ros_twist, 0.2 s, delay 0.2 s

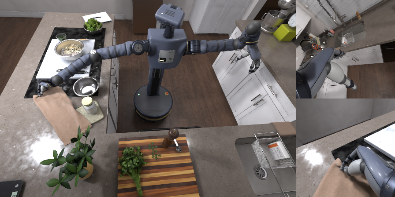R 328 -971 20, 48 -51 -72, -72 -69 0, 0, tips 17 37 125, 17 52 126, 7 43 67, -10 40 59, -21 39 54. L 379 440 345, 0 0 -100, -91 -42 0, 96, tips 15 12 123, 21 -106 124, 4 -106 125, -13 -107 122, -28 -104 102. Camera 984 -280 965, -52 11 -85, 9 99 7

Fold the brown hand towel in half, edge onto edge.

right_twist: {linear: {x: 0.039, y: 0.033, z: 0.077}, angular: {x: 0.00, y: 0.00, z: 0.00}}
right_gripper: {position: 0.000}
right_thumb: {thumb_x: 0.000, thumb_y: 0.000, thumb_z: 0.000}
right_index: {index_x: 0.000, index_y: 0.000, index_z: 0.000}
right_middle: {middle_x: 0.000, middle_y: 0.005, middle_z: -0.005}
right_ring: {ring_x: 0.000, ring_y: 0.000, ring_z: 0.000}
right_little: {little_x: 0.000, little_y: 0.000, little_z: 0.000}
left_twist: {linear: {x: 0.000, y: 0.000, z: 0.000}, angular: {x: 0.00, y: 0.00, z: 0.00}}
left_gripper: {position: 0.096}
left_thumb: {thumb_x: 0.000, thumb_y: 0.000, thumb_z: 0.000}
left_index: {index_x: 0.000, index_y: 0.000, index_z: 0.000}
left_middle: {middle_x: 0.000, middle_y: 0.000, middle_z: 0.000}
left_ring: {ring_x: 0.000, ring_y: 0.000, ring_z: 0.000}
left_little: {little_x: 0.000, little_y: 0.000, little_z: 0.000}
